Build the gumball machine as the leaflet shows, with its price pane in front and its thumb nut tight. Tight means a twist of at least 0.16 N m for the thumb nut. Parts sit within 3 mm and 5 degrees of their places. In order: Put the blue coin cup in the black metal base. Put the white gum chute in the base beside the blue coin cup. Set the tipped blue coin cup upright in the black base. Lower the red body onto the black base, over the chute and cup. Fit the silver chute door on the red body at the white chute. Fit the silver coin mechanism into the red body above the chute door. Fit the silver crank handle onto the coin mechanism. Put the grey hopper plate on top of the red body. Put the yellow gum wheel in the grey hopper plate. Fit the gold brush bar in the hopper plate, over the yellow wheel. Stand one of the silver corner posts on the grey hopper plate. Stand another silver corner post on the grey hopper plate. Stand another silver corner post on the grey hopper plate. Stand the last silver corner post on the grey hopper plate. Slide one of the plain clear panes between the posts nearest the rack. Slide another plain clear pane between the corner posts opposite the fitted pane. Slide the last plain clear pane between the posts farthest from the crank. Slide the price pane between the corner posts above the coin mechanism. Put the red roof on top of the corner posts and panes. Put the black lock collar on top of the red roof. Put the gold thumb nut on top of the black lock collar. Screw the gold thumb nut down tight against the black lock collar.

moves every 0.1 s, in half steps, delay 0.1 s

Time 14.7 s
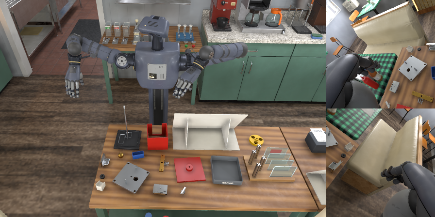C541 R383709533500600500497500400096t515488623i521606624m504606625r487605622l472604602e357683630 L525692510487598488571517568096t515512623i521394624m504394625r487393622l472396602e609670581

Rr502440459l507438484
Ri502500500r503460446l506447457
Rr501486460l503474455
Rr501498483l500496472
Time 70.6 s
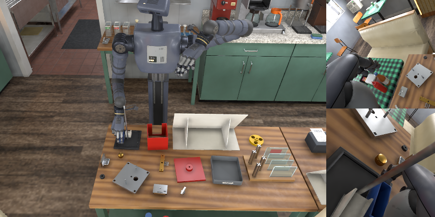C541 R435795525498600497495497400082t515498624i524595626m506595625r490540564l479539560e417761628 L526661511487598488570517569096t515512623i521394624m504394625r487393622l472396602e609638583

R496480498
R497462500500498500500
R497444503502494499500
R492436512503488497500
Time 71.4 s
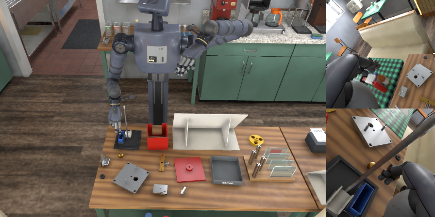C541 R431775531500600499510499400082t515498624i524595626m506595625r490540566l479539560e406758626 L526661511487598488570517569096t515512623i521394624m504394625r487393622l472396602e609638583

R498492507
R500498500
hold
hold
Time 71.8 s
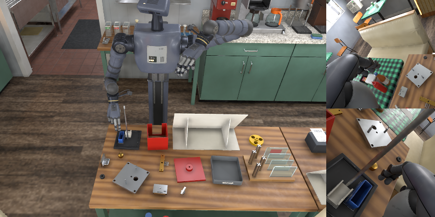C541 R430773532500600500513500401082t515498624i524595626m506595625r490540566l479539560e405757626 L526661511487598488570517569096t515512623i521394624m504394625r487393622l472396602e609638583

hold
Rt500498500i499503500m500502500r500500503l500500501
Rt500494500i498507500m499506500r499501525l501498514
Rt500491499i498508499m498509500r497525550l499510538
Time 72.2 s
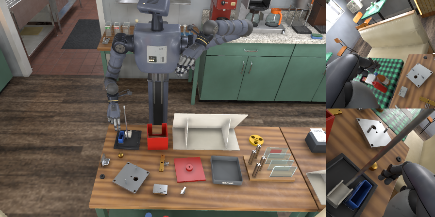C541 R430773532500600500513500401085t515497624i523597626m506596625r490540568l479539560e405757626 L526661511487598488570517569096t515512623i521394624m504394625r487393622l472396602e609638583

Rt500492499i498507499m498509500r496558551l494540547
Rr498560531l492564529
Rr500544507l491556506
Rr501516498l498531493
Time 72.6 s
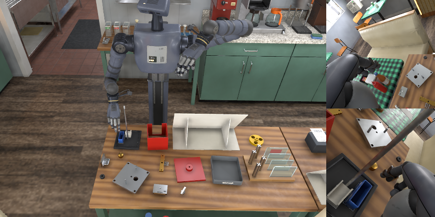C541 R430774532500600500513500401096t515488623i521605624m504606626r487594623l473586609e405757626 L526661511487598488570517569096t515512623i521394624m504394625r487393622l472396602e609638583

Rr500508499l500510495
hold
Rr500503500
hold
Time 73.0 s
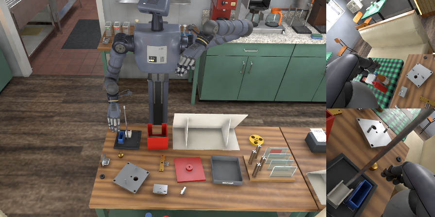C541 R430773532500600500513500401096t515488623i521606624m504606626r487607622l472602603e405757626 L526661511487598488570517569096t515512623i521394624m504394625r487393622l472396602e609638583

R501500504500498500500t500511501i500489501m500494499r500493500l500494503
R501502514498490501500t500516501i500484501m500488499r500488500l500490505
R502504524498482504500t500515501i500485501m500488500l500489505
R502506537498472507500t500512500i500488500m500487500r500489500l500489503
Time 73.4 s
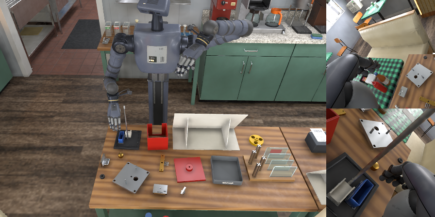C541 R430774535498600499520499402076t515502624i521591625m504596625r487596622l472593608e402756629 L526661511487598488570517569096t515512623i521394624m504394625r487393622l472396602e609638583

R503508542498466510500t500513500i500487500m500487500r500489500l500488501
R503504539498464510500t500513500i500488500m500488500r500489500l500488500
R506500533496466508500t500512500i500489500m500488500r500489500l500490500
R510500525495466509500t500508500i500495500m500489500r500488500l500495500
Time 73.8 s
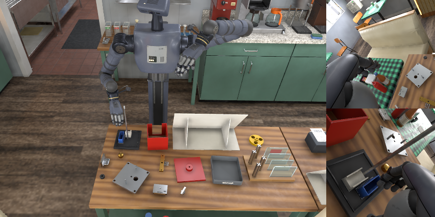C541 R431775543492600495545499411048t515516624i521577625m504581625r487584622l472578609e393750636 L526661511487598488570517569096t515512623i521394624m504394625r487393622l472396602e609638583

R520502522493466511500t500502500i500496500m500495500r500490500l500497500
R533500522492466509500t500502500m500496500r500495500
R543500522492466509500t500502500i500497500m500501500r500497500
R552500517490466510500t500501500i500499500m500499500
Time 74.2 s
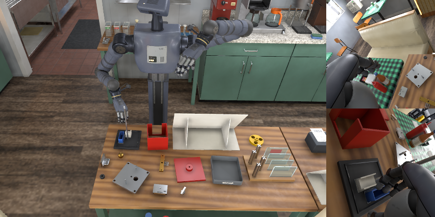C541 R438775548486598486567499426039t515520624i521573625m504574625r487574622l472575609e387746637 L526661511487598488570517569096t515512623i521394624m504394625r487393622l472396602e609638583

R557500513489466509500t500504499i500498499m500499500
R557500511489466509500t499500500i500501500m500498500
R553500506489468509500t500499500
R550496501486468508500t500498500
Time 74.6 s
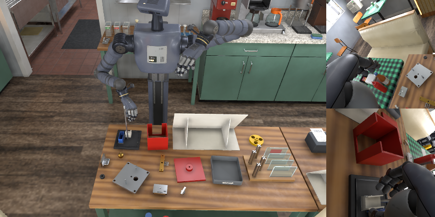C541 R450775549484595474584499445036t515522624i521572625m504573625r487573622l472575609e388748632 L526661511487598488570517569096t515512623i521394624m504394625r487393622l472396602e609638583

R547488495483468508500e510512474
R547478485482470507500
R549472478481470505500
R549472471481468505500
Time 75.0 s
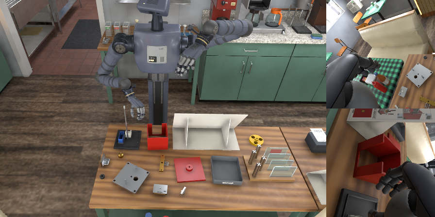C541 R461770546486589457594499467037t515521624i521573625m504573625r487573622l472575609e390750624 L526661511487598488570517569096t515512623i521394624m504394625r487393622l472396602e609638583

R545480464484468505500
R542490456483470504500
R540500445481470502500
R541510426483470501500
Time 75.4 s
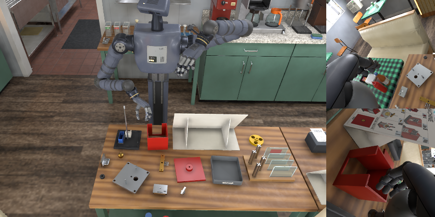C541 R471768535495582443600500490037t515521624i521573625m504573625r487573622l472575609e391751610 L526661511487598488570517569096t515512623i521394624m504394625r487393622l472396602e609638583

R536514420484474500500
R525512432489480499500e511494447
R512508454494488499500
R505504481497494500500
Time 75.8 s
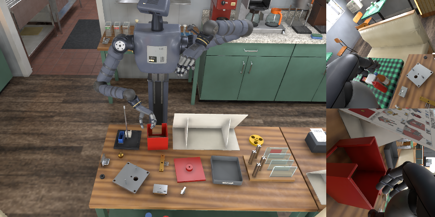C541 R477770520503577436600500506037t515521624i521573625m504573625r487573622l472575609e394750598 L526661511487598488570517569096t515512623i521394624m504394625r487393622l472396602e609638583

R500500497
hold
hold
R500510500
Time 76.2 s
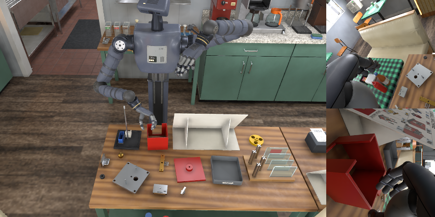C541 R477770520504577436600500507037t515521624i521573625m504573625r487573622l472575609e394750597 L526661511487598488570517569096t515512623i521394624m504394625r487393622l472396602e609638583

R501522502
R500534503
R498542501
R497544500
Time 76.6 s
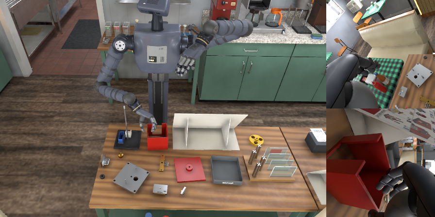C541 R477777520504577436600500507037t515521624i521573625m504573625r487573622l472575609e394750600 L526661511487598488570517569096t515512623i521394624m504394625r487393622l472396602e609638583

R499544498
R499536498
R500526500
R500512500
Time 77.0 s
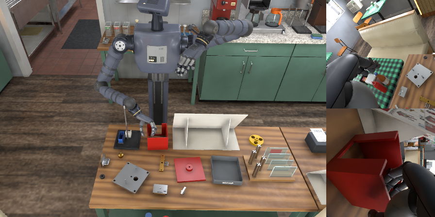C541 R477785520504577436600500507037t515521624i521573625m504573625r487573622l472575609e394751601 L526661511487598488570517569096t515512623i521394624m504394625r487393622l472396602e609638583

hold
R500500500
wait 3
R499500498t500503500i500496500m500496500r500495500l500496500
Rt500504500i500495500r500494500l500495500
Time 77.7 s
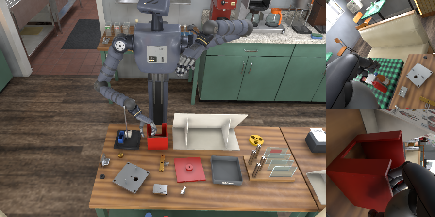C541 R477785520504577436600500507037t515521624i521572625m504572625r487572622l472574609e394751601 L526661511487598488570517569096t515512623i521394624m504394625r487393622l472396602e609638583

Ri500495500m500496500r500494500l500495500
Rt500504500i500495500m500496500r500494500l501495500
Ri500495500m500496500r500494500l501495500
Rt500503500i500495500m500496500r500494500l500495500
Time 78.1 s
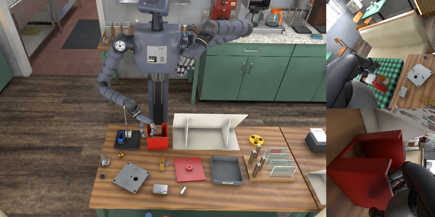C541 R477785520504577436600500507026t515526624i521565625m504567625r487564622l473568609e394751601 L526661511487598488570517569096t515512623i521394624m504394625r487393622l472396602e609638583

Rt500503500i500495500m500496500r500494500l500495500
Rt500504500i500495500m500496500r500494500l500495500
Ri500495500m500496500r500494500l500495500
Rt500504500i500494500m500496500r500494499l500495500
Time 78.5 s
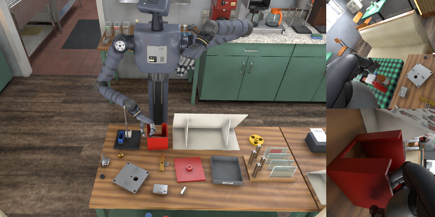C541 R477785520504577436600500507017t515529624i521559626m504562625r487557622l472561609e394751601 L526661511487598488570517569096t515512623i521394624m504394625r487393622l472396602e609638583

Rt500504500i500494500m500496500r500494499l500495500
Rt500504500i500494500m500496500r500499499l500495500
Rt500504500i500494499m500495500l500495500
Rt500504500m500495500l500496500
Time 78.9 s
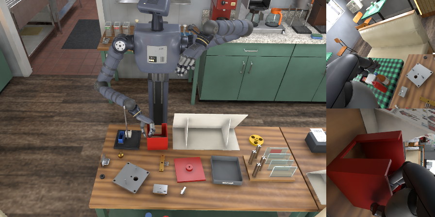C541 R477785520504577436600500507007t515534624i521554626m504557625r487554621l472555609e394751601 L526661511487598488570517569096t515512623i521394624m504394625r487393622l472396602e609638583

Rt500504500i500499499m500495500
Rt500505500m500495500
Rt501513496i499492497m500498499r500499500l500497500
Rt503526488i499483493m500495496r501497499
